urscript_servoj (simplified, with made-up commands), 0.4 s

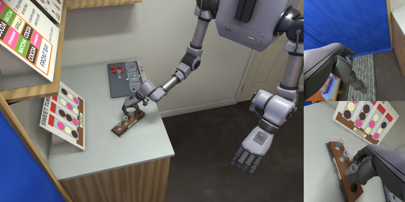R joints 6 1 72 -29 -55 58, 494 -344 64, -1 2 -100, 71 -71 -2, 38, tips 15 20 125, 23 73 126, 5 73 125, -11 40 65, -27 37 59. L joints 4 14 127 11 -93 8, 457 313 314, 0 0 -100, -100 0 0, 96, tips 15 12 123, 26 -105 124, 5 -106 125, -16 -106 122, -40 -102 103. Torso joints 779. Base. Camera 1023 394 1040, -50 -52 -70, -72 69 0
right: servoj([0.1133, 0.0135, 1.2498, -0.5141, -0.9564, 1.0041])
right: rq_move(153)
right: set_thumb([0.015, 0.020, 0.125])
right: set_index([0.023, 0.073, 0.126])
right: set_middle([0.005, 0.073, 0.125])
right: set_ring([-0.011, 0.040, 0.065])
right: set_little([-0.027, 0.037, 0.059])
left: servoj([0.0626, 0.2373, 2.2182, 0.1977, -1.6208, 0.1424])
left: rq_move(0)
left: set_thumb([0.015, 0.012, 0.123])
left: set_index([0.026, -0.105, 0.124])
left: set_middle([0.005, -0.106, 0.125])
left: set_ring([-0.016, -0.106, 0.122])
left: set_little([-0.040, -0.102, 0.103])
set_torso([0.779])
set_base([0.000, 0.000, 0.0000])

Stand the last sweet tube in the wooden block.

right: servoj([0.0814, 0.0397, 1.3975, -0.4518, -1.0563, 0.9347])
right: rq_move(151)
right: set_thumb([0.014, 0.019, 0.125])
right: set_index([0.023, 0.072, 0.126])
right: set_middle([0.005, 0.072, 0.125])
right: set_ring([-0.011, 0.040, 0.066])
right: set_little([-0.028, 0.037, 0.059])
left: servoj([0.0624, 0.2356, 2.2184, 0.1967, -1.6211, 0.1417])
set_base([0.000, 0.000, 0.0003])
